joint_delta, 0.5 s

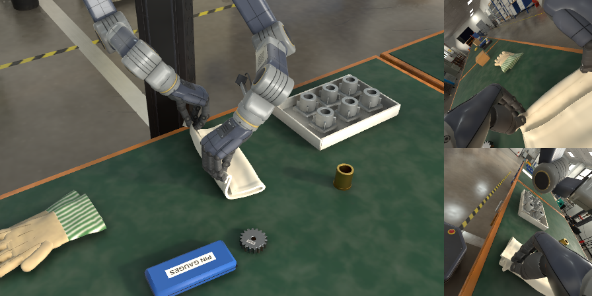R joints -58 40 25 62 22 -94 -81, 336 209 65, -1 1 -100, -53 85 2, 0, tips 15 36 126, 21 50 126, 5 51 127, -13 48 121, -28 49 109. L joints 60 42 -55 72 67 -82 -67, 507 313 65, 1 0 -100, -53 85 -1, 0, tips 16 -35 125, 22 -52 126, 4 -49 126, -12 -47 122, -28 -49 109. Torso joints 587. Camera 1316 491 797, -76 -16 -63, -21 98 0

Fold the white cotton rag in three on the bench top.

R469513486464492547528500t502524491i499490495m500492496r500501500l500500500 L541494506489505474454499t501478492i498512495m501507497r500500500l500500500
